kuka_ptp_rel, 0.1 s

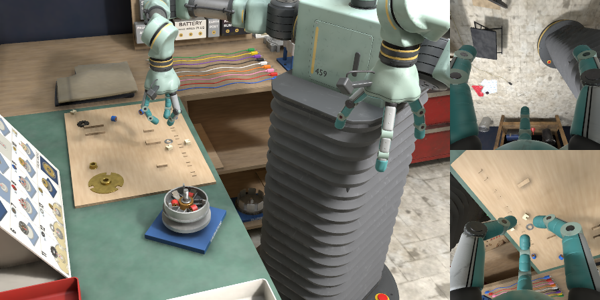R joints 91 73 -91 125 -125 108 -74, 376 -354 917, 1 0 -100, 3 -100 0, 29, tips 0 -23 146, 19 11 146, -19 11 146. L joints 128 53 -99 111 -106 127 -76, 401 272 1133, 0 0 -100, 0 -100 0, 142, tips 0 82 147, 71 -41 147, -71 -41 147. Torso joints 329. Base. Camera 1159 589 1601, -62 -57 -54, -68 73 2

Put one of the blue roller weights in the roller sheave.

R: PTP_REL {A1 -0.89, A2 4.69, A3 0.35, A4 1.49, A5 -0.02, A6 -0.48, A7 5.00}
R: GRIP(29.2)
